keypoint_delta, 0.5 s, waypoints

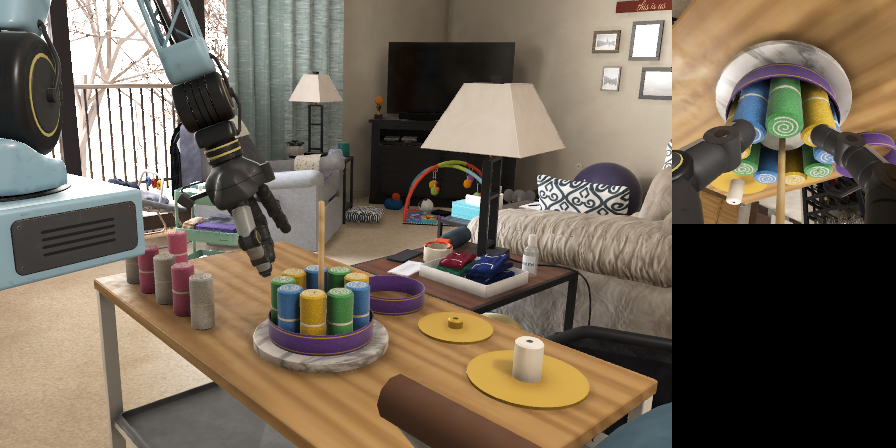R -119 313 1017, 34 94 0, 0 0 100, 48, tips 0 -38 176, 30 125 157, 0 34 178, -30 123 158. Camera 473, 0 24 97, 100 -1 0

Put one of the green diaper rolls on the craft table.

R501509501500499504500499495t500500500i500500500m500501500r500502498
